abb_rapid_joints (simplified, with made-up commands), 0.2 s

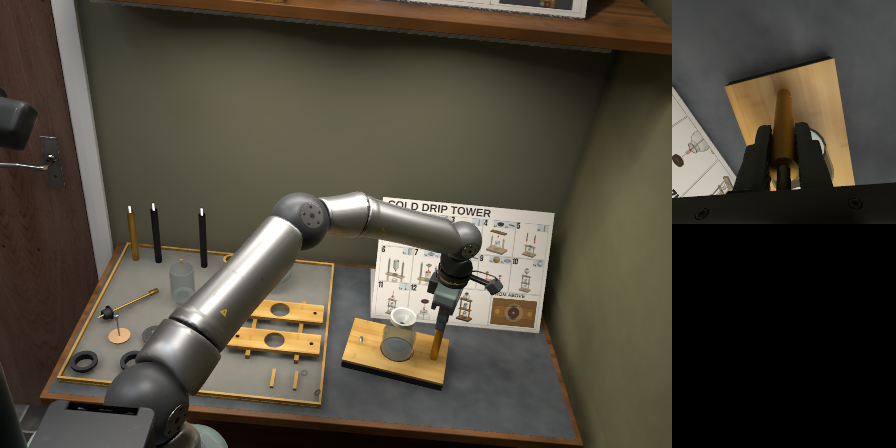R joints 26 68 -49 62 49 69 39, 489 -503 923, 0 0 -100, -94 35 0, 18. Torso joints 585. Base. Camera -552 -232 1910, 81 -1 -59, 4 -100 8
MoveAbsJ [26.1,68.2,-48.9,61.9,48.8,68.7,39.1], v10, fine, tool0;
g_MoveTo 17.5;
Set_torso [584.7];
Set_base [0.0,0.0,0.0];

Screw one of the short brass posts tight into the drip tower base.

MoveAbsJ [25.7,68.5,-49.9,61.9,49.7,69.0,46.3], v20, fine, tool0;
g_MoveTo 0.0;
Set_base [0.0,-0.1,0.0];
